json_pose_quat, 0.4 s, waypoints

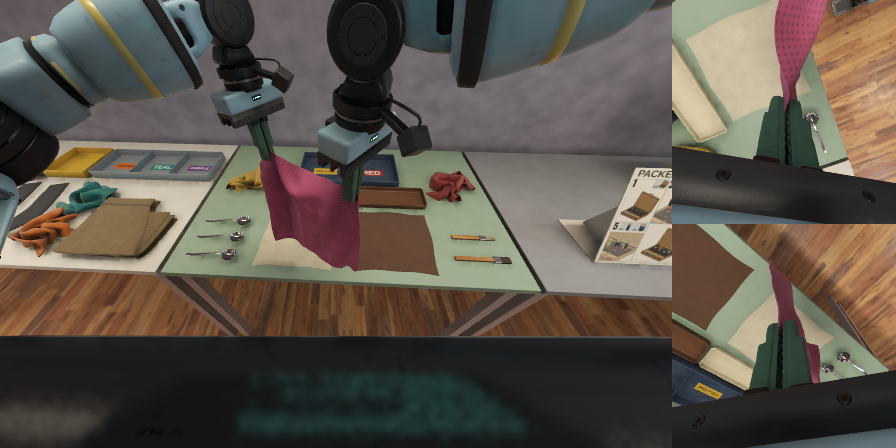R 379 -26 1191, 3 4 -100, -78 63 0, 2. L 510 143 1185, -7 -9 -99, -77 63 0, 2. Base. Head 0 49. Camera 93 -1 1437, 66 0 -75, 0 -100 0
{"right": {"position": [0.379, -0.026, 1.191], "rotation": [0.020, -0.432, 0.902, 0.011], "gripper": 0.002}, "left": {"position": [0.510, 0.143, 1.185], "rotation": [0.053, 0.428, -0.902, 0.025], "gripper": 0.002}, "base": [0.000, 0.000, 0.000], "head": [0.002, 0.851]}

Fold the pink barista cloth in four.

{"right": {"position": [0.380, -0.025, 1.190], "rotation": [0.020, -0.433, 0.901, 0.010], "gripper": 0.000}, "left": {"position": [0.512, 0.144, 1.185], "rotation": [0.053, 0.428, -0.902, 0.026], "gripper": 0.004}, "base": [0.027, 0.043, -0.204]}
